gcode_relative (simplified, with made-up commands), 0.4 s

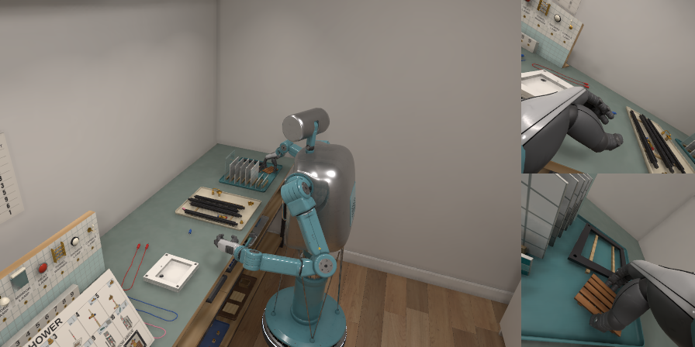R 444 -590 19, 0 0 -100, 93 -37 0, 57, tips 15 11 124, 21 83 125, 4 84 125. L 348 303 111, 36 -89 -26, -93 -38 0, 31, tips 15 -23 125, 21 -70 125, 4 -70 125. Base. Camera -192 1546 1125, 28 -85 -46, -94 -34 6

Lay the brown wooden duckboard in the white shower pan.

T1 G91 G1 X0.8 Y-0.2 Z10.3 A0.0 B0.0 C0.0 S42.8
T2 G91 G1 X0.0 Y0.0 Z0.0 A0.0 B0.0 C0.0 S31.1
